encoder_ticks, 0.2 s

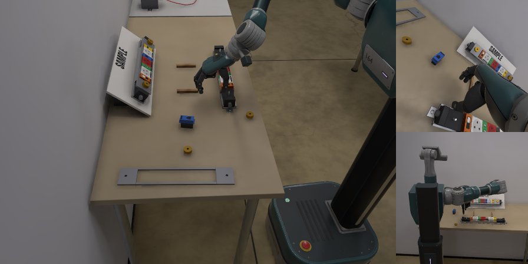R joints 95 65 -119 125 -144 62 -93, 486 -219 78, 1 -1 -100, 99 -14 1, 61, tips 15 9 125, 24 85 125, 6 84 126, -10 41 64, -22 40 58. Torso joints 640. Base. Camera 670 647 744, -11 -70 -70, -99 14 2
3127,2785,693,3467,412,2753,995,61,15,9,125,24,85,125,6,84,126,-10,41,64,-22,40,58,640,0,0,2048

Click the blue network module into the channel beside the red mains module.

3106,2644,736,3366,463,2790,1048,61,15,9,124,24,84,125,6,85,126,-10,41,65,-21,40,59,640,0,0,2048
